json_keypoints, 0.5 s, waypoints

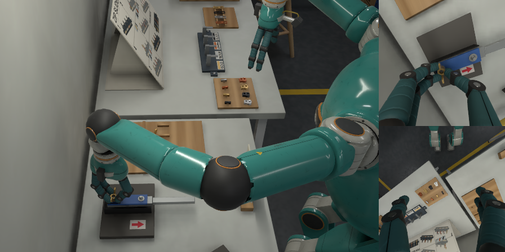R 368 -53 242, 0 0 -100, 0 100 0, 126, tips 0 -75 146, 12 74 147, -12 74 147. L 536 462 70, 0 0 -100, -100 -9 0, 4, tips 0 13 146, 12 -11 147, -12 -6 146. Camera 79 996 971, 32 -65 -69, -88 -47 3
{"right": {"points": [368.0, -53.2, 361.7, 367.9, -126.2, 241.6, 368.2, 19.9, 241.7], "thumb": [0.0, -74.9, 145.6], "index": [11.5, 73.6, 146.7], "middle": [-11.5, 73.6, 146.7]}, "left": {"points": [535.8, 461.5, 190.1, 523.8, 460.4, 70.1, 547.7, 462.6, 70.0], "thumb": [0.0, 12.6, 145.6], "index": [11.5, -11.0, 146.6], "middle": [-11.5, -5.9, 145.8]}}

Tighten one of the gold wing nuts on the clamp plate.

{"right": {"points": [368.2, -53.4, 361.6, 368.1, -126.4, 241.5, 368.3, 19.7, 241.7]}, "left": {"points": [536.5, 460.8, 191.1, 521.5, 461.3, 71.1, 551.3, 460.2, 71.0], "thumb": [0.0, 16.1, 145.9], "index": [11.5, -14.7, 147.1], "middle": [-11.5, -9.6, 146.0]}}
